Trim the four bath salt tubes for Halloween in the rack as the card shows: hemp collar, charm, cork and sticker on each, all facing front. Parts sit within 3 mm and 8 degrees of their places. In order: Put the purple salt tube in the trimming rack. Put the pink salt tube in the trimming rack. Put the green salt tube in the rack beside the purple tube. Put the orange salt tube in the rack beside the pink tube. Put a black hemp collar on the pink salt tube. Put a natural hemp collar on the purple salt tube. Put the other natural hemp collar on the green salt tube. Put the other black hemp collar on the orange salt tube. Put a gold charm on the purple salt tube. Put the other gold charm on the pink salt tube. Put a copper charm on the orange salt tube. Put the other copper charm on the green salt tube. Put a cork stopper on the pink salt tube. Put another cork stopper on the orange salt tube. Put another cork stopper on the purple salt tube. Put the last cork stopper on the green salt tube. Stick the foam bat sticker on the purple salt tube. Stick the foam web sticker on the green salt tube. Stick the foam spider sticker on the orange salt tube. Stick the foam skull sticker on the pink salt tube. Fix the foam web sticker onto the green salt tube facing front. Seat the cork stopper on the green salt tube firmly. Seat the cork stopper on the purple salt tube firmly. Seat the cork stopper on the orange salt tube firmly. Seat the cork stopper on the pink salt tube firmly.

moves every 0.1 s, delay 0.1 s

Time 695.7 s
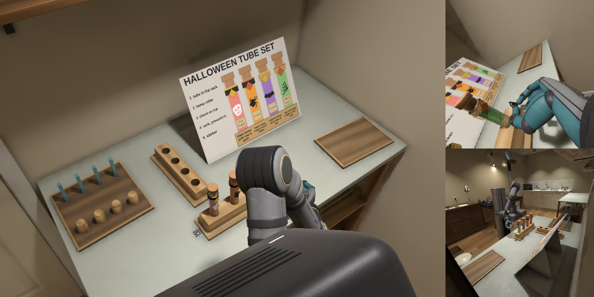C548 R556718413439520577579531554002t515527590i515547593m505537557e526634356

R489502508503504507500
R490502509503503506500
R491502509502503505500
R493502509502502504500
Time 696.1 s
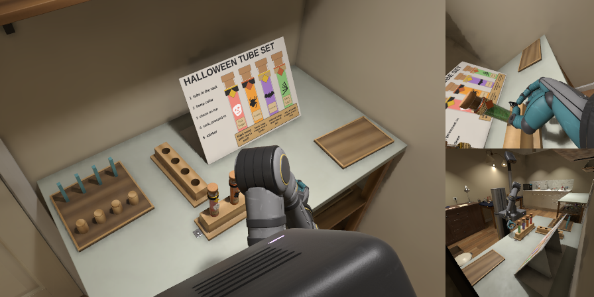C548 R552718415442511581578536551002t515527590i515547593m505537557e526635357

R493501509502502504500
R494501509
R494500508
hold
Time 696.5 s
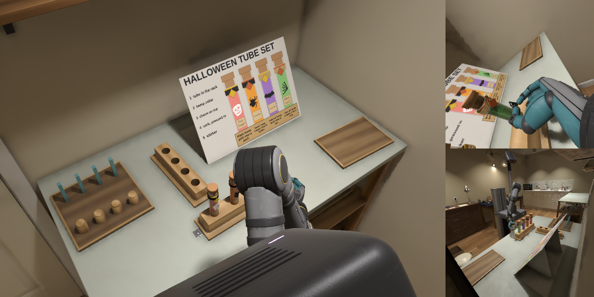C548 R550719418443507582578538550002t515527591i515547593m505537557e525636357

hold
hold
hold
R499500501
R498501502500500499500
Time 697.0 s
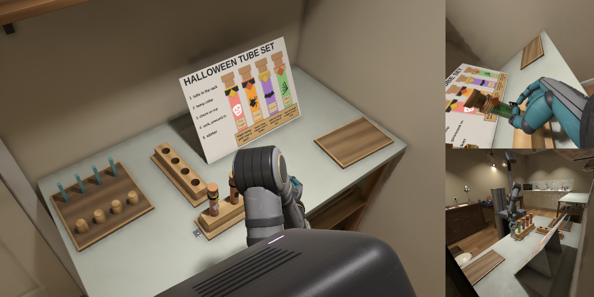C548 R549719419443507582577538550002t515527591i515547593m505537557e525636357

R497502504501500498500
R496502505
R496501505
R496500505
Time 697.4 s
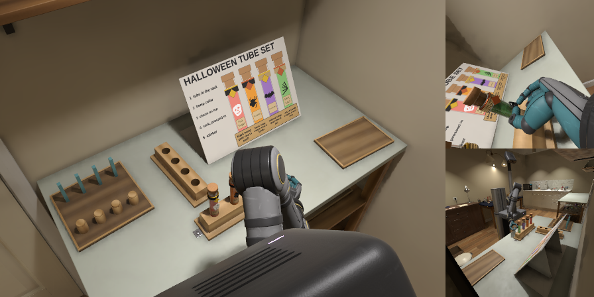C548 R548719420443507582578537551002t515527591i515547593m505537557e524637358

R497499505
R497500505
R498500504t500502499i501496497
R498500503
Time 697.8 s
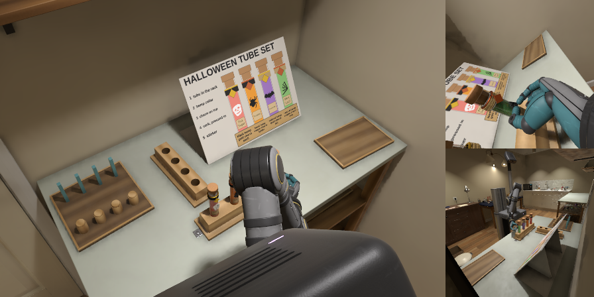C548 R547719422443507582578536551002t515527591i515547593m505537557e524637358

R499500503
R498500503
hold
R498501502
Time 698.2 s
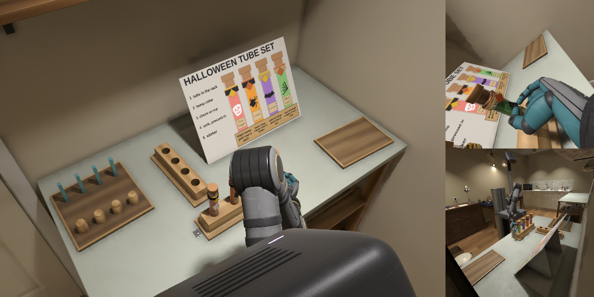C548 R547719422443507582578536551003t515526591i516547592m505537557e523637358

R497501502
R497501503
R500500501
hold
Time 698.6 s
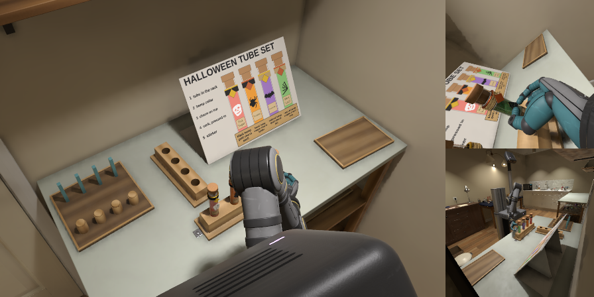C548 R546719422444507582578536551003t515526591i516547592m505537557e523637358

hold
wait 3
R500498500
R500498500499500501500
R500499500499500502500
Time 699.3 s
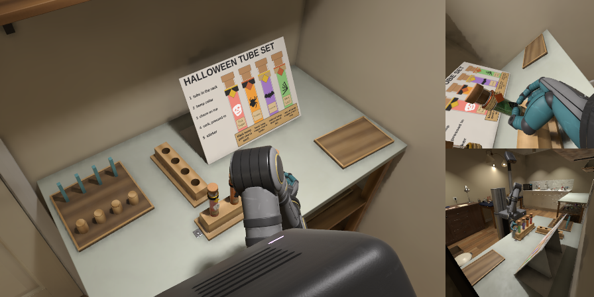C548 R546719422443507582578537551003t515526591i516547592m505537557e523637358

R500500501498500502500
R499501501498500502500
R499501502
R498501502
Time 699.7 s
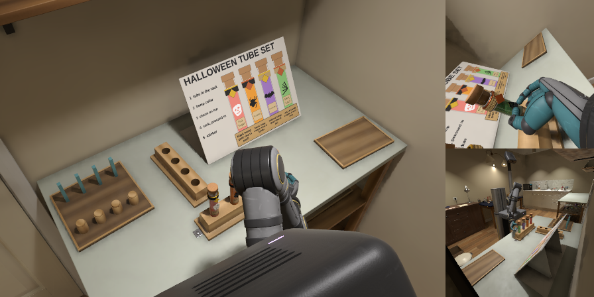C548 R546719423443507582577539550003t515526591i516547592m505537557e524636357

hold
R499500502
Rt500504499i500498499
hold
R499500501
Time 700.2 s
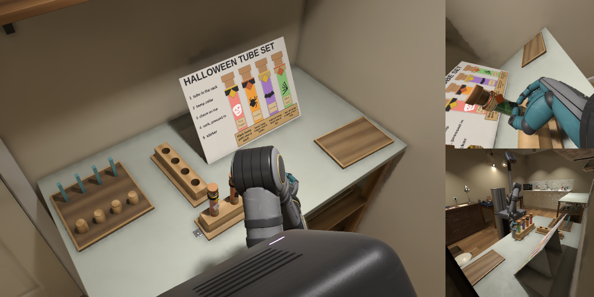C548 R546719423443507582577540550003t515526591i516547592m505537557e524636357

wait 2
R500500500
hold
Rt501504498
R501501500
hold
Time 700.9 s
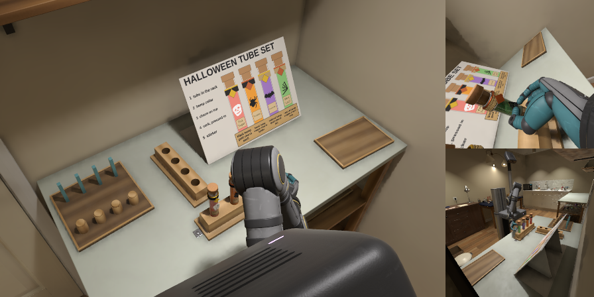C548 R546719422443507582577540550003t514527591i515547592m505537557e524636357

hold
R500500500
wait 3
R499500502
hold
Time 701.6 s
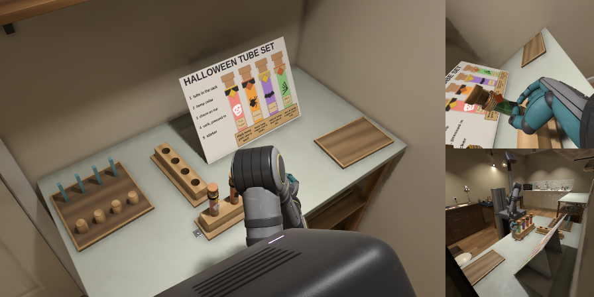C548 R547719422443507582577540550003t515527590i515547592m505537557e524636357

R498500503
R498500503
hold
hold
R499500502
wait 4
R498500502
R497500503
R497500504
hold
R497500504
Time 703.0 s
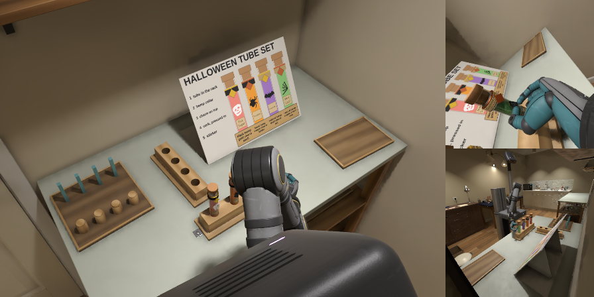C548 R546719423444507582577540550003t515527590i515547592m505537557e524636357

hold
R496500505
hold
hold
hold
hold
hold
hold
hold
hold
hold
R496500505
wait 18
R497500504
hold
R498500503
hold
Rt499504499
R498500502
hold
hold
hold
R500500501
hold
hold
hold
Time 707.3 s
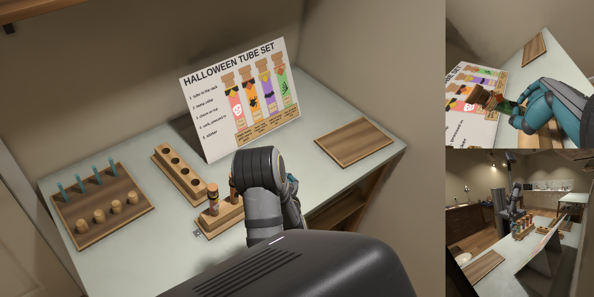C548 R546719423443507582577540550003t515527590i515547592m505537557e524636357

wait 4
Rt500502499
Rt500501500i500499500
Rt500499500i500501500
Rt500498500i500502500
hold
hold
R500500500t500501500i499503500m500500501
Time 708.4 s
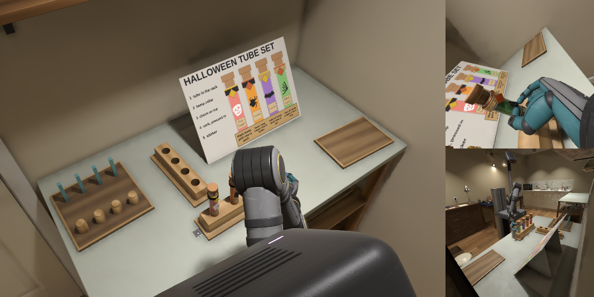C548 R546719423443507582577540550005t515525590i515549592m505537557e524636357

Rt500502500m500500503
Rm500500502
Rm500500502
Rm500500502
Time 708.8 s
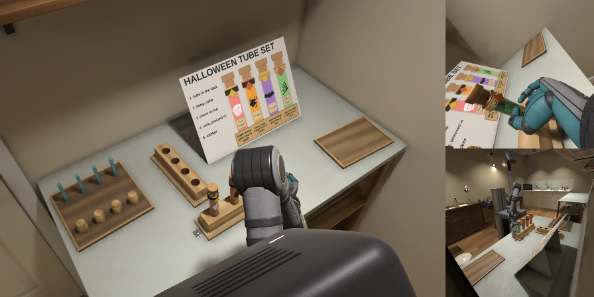C548 R546719423443507582577540550005t514526590i515551592m505537559e524636357

hold
Rm500500502
Rt500501501m500500502
hold
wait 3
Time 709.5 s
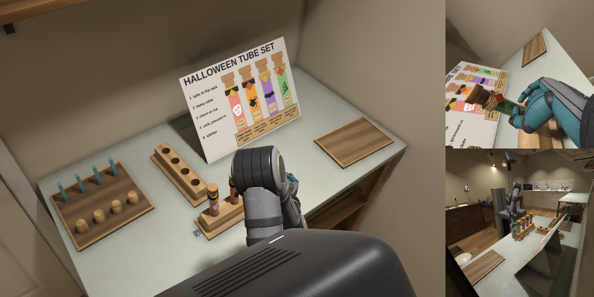C548 R546719423443507582577540550004t515528591i515552592m505536562e524636357

R500497500
R500496500
hold
hold
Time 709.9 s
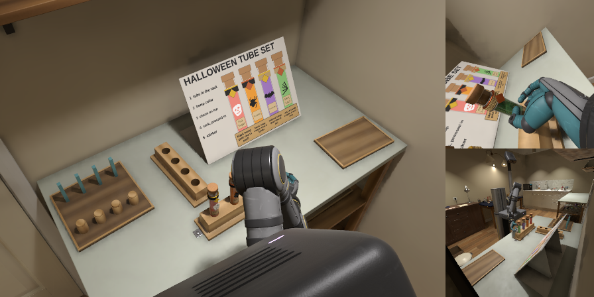C548 R546719423443507582577540550004t515528591i515552592m505536562e524636357

hold
R500499501
hold
R500500500
R501500499
R502500497
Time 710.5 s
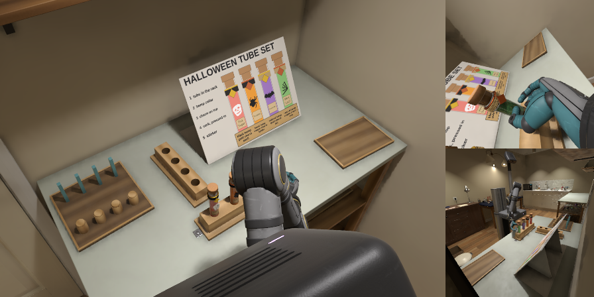C548 R546718423443507582577540550004t515528591i515552592m505536562e524635357

R503499493
R503497489
R500493484
R496490479
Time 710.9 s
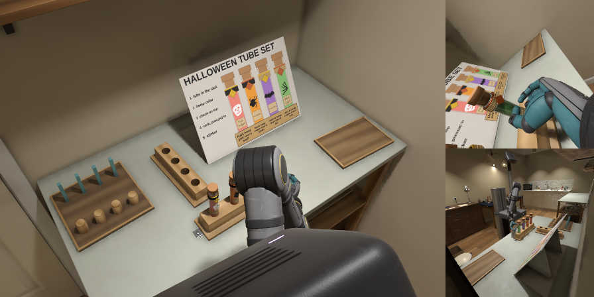C548 R547718421443507582577539550004t515528591i515552592m505536562e525635356

R493487475
R492485472
R494487475
R496490483
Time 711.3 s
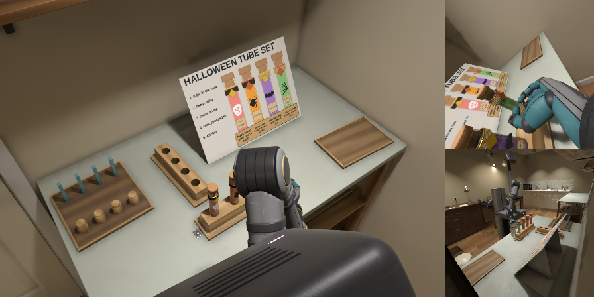C548 R546714413444507582577539550004t515528591i515552592m505536562e525631352

hold
hold
hold
hold
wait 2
